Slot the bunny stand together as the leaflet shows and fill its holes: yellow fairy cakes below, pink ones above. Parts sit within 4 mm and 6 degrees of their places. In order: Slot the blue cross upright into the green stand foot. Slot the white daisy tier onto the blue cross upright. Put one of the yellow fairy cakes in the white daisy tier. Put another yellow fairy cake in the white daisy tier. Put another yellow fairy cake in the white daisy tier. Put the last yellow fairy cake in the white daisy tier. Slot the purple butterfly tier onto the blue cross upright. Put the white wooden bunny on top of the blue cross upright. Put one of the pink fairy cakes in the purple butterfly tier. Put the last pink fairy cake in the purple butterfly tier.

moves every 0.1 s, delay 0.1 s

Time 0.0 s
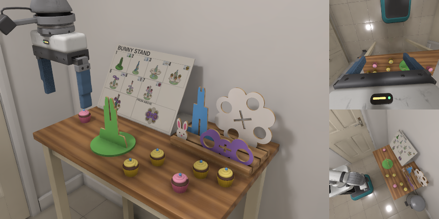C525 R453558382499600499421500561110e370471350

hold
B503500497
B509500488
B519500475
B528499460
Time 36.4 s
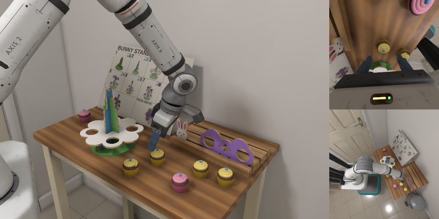C525 R495621444469594513462500408072e458496407

R499517500
R499524501
R500525501
R499523500
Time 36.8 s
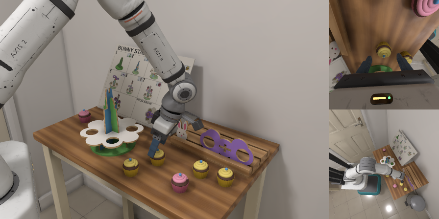C525 R495628444469594513462500408072e461499408

R500519499500500500500
R500511499
hold
hold
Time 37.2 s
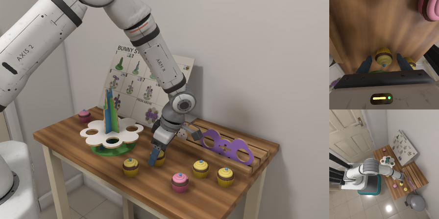C525 R495635444469594513462500408072e465504410

hold
R500500500500500500475
hold
hold
hold
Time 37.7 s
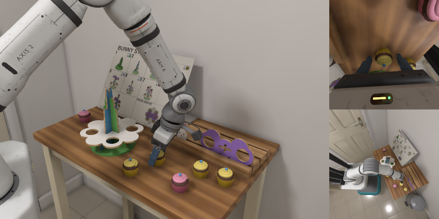C525 R495635444469594513462500408069e465504410

hold
hold
R499495500
R499486500
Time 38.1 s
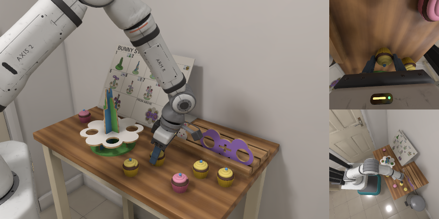C525 R495635444469594513462500408050e465504410

R500478501500500500497
R501474501
R501475501
R500479500
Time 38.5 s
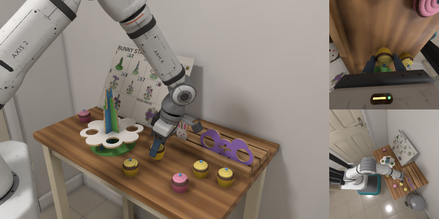C525 R495627444469594513462500408050e461500409

R499486500
R500493500
R500498500
hold
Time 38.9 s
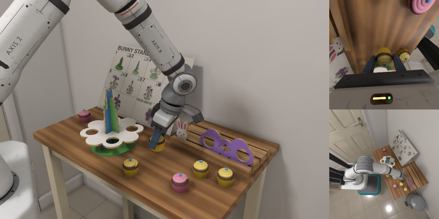C525 R495621444469594513462500408049e458496407

hold
R487496504500503500500
R473491508500506500500
R460486512500509500500
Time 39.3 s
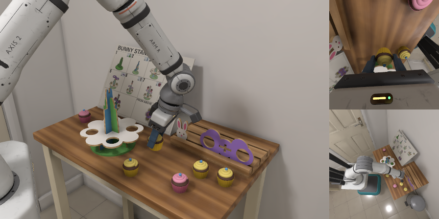C525 R492620445469594514459500409049e457496407

R454485514500510500500
R451485514500511500500
R450484514500510500500
R451485513501509500500
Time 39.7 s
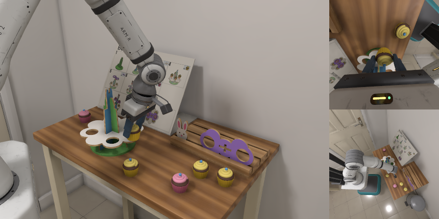C525 R473615450472594518446500416049e444487407

R455489513501507501500
R470503509500505501500
R486518506
R497522503
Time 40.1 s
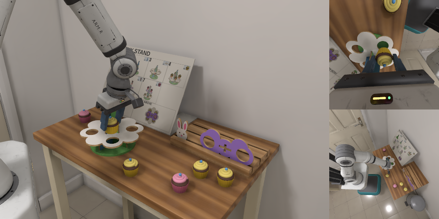C525 R458613455474594520439500421049e432481406

R500516501
R501507500
hold
hold
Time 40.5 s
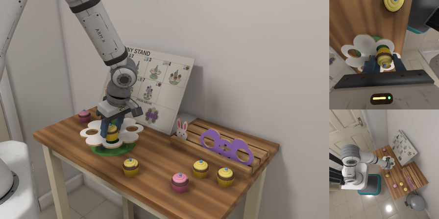C525 R458619455473594520439500421049e436484410

hold
R501503501
R502506502
R502508502
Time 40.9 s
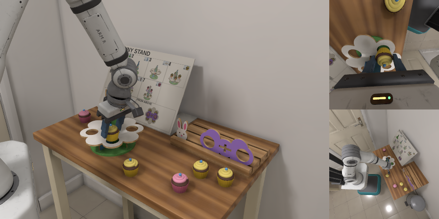C525 R458620455474594520439500421049e436484410

R500507500
R500507499
R500506500
R501505500
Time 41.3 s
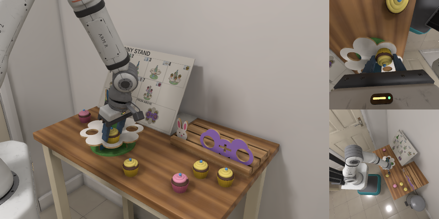C525 R458623456473594520439500421049e439486412

R500504500
R500503500
hold
hold
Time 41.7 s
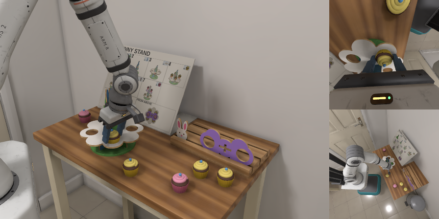C525 R458624456473594520439500421049e440487413

R500500501500500500523
R501500501
hold
hold
hold
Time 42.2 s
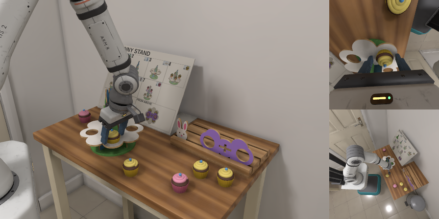C525 R459624456473594520439500421069e440487413

hold
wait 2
R499488500
R499476500
R499466497
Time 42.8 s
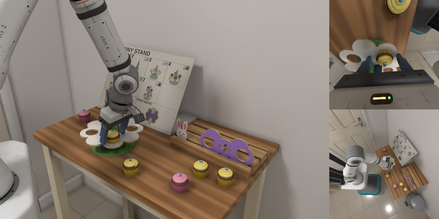C525 R459623456473594520439500421072e439487412

R503466493
R513479482
R523496470
R528507462
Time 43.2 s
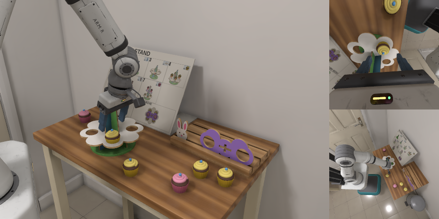C525 R460611453474594521439500421072e432481404

R526511460
R523514462
R521517466499499499500
R515519477
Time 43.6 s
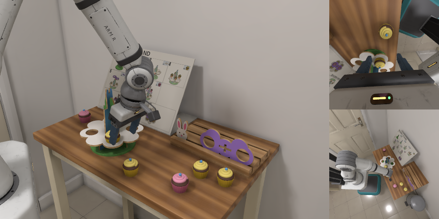C525 R471614437473594521439500421072e440482399

R508519487
R503512495
R501505498
hold
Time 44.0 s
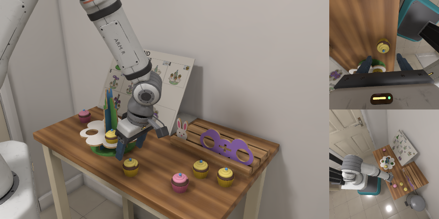C525 R475621430473594520440500420072e447486398

hold
R500509501
R501518502501501500500
R500524502
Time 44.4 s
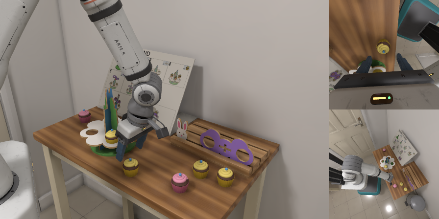C525 R476623430474594520440500420072e448486398

R499524501
R498521500
R498518500
R499511499
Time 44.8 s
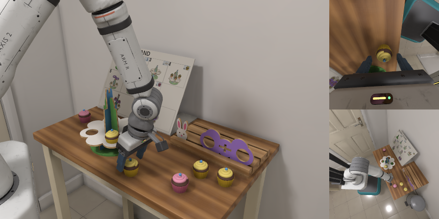C525 R475632431474594521439501421072e455492402

hold
hold
hold
R500500500500500500475
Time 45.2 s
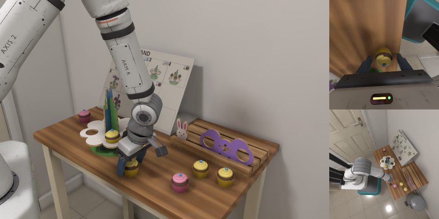C525 R475635431474594521439501421072e457494403

hold
hold
hold
hold
hold
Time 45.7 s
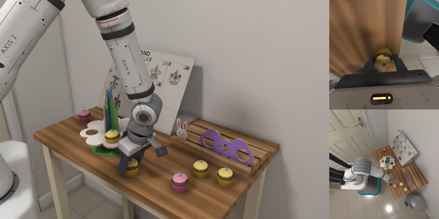C525 R475635431474594521439501421051e457494403

R500498500
R501491500
R501482500500500500497
R500475500
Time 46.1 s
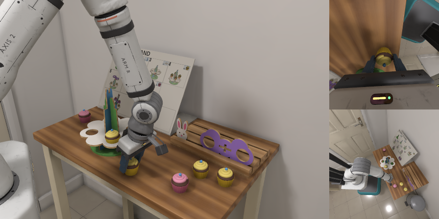C525 R475633431474594521439501421050e456493402

R500473501
R500476501
R500482500
R500490499
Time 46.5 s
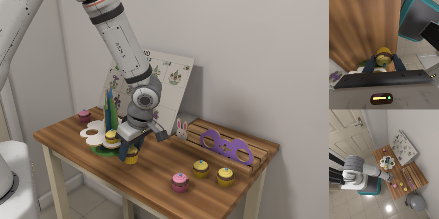C525 R475623431474594521439501421050e449487399

hold
hold
hold
R499494510500498500500
R497489521500496500500
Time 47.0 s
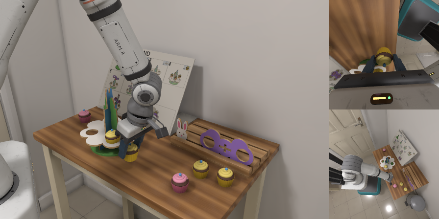C525 R475621431474594521439501421050e447486398

R497484534500494500500
R497483541500493500500
R498483546500492500500
R498484548500492501500
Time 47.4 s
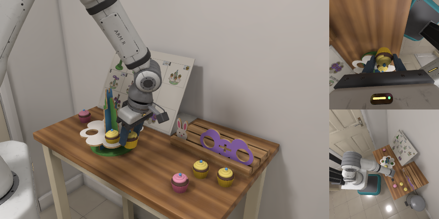C525 R474616443473594519445500416050e443485403

R497487550500492501500
R496490550500492500500
R495498548500492500500
R496505543501493500500
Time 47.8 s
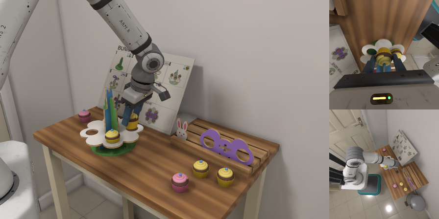C525 R473610463470594514455499410050e441488412

R498515528
R500520513501498500500
R501519503
R501515501500500500500
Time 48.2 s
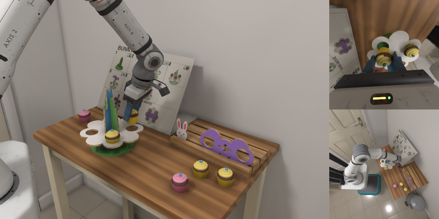C525 R471615476469594513462500408050e443493421

R500508500
hold
hold
hold
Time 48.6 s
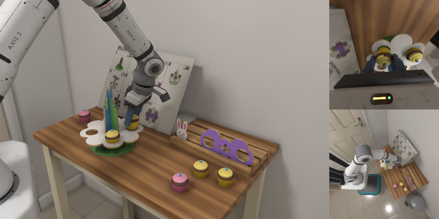C525 R472619476469594512462500408050e445496423

R499502501
R498504501501500500500
R498506500
R499507499
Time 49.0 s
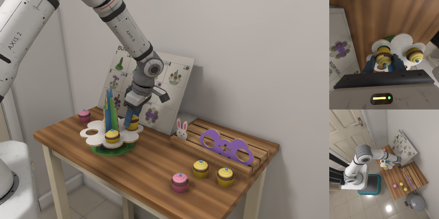C525 R471620476469594513462500408050e445496423

R500507500
R500506500
R500504500
R500503499
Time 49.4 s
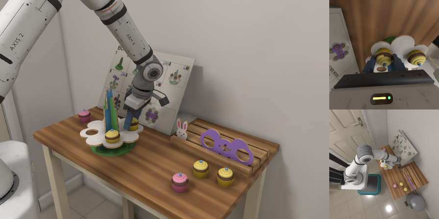C525 R471623476469594513462500408050e446497424

hold
hold
hold
R500500500500500500522
hold
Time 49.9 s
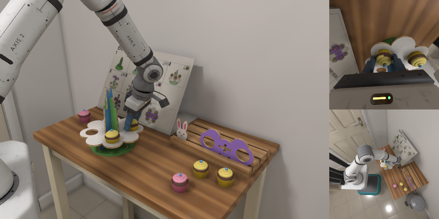C525 R471624476469594513462500408050e447498425

hold
hold
hold
hold
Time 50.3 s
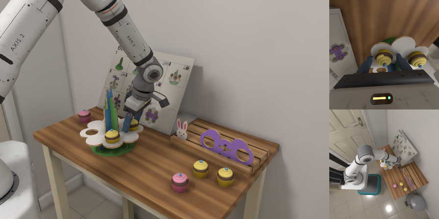C525 R471624476469594513462500408072e447498425

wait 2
R500487500
R501473499
R504462496499501499500
R510462490498501497500
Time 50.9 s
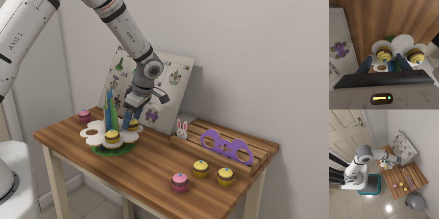C525 R471619476469594513462501408072e445495422

R525477480496503493500
R538494470493505489500
R544505463492506488500
R544506462492505487500
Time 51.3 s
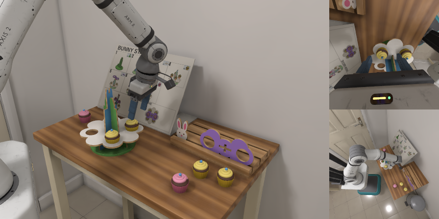C525 R481609468478597509458499409072e442490416

R543506462492505486500
R544507463491506486500
R544508462491506486500
R545508461491505486500
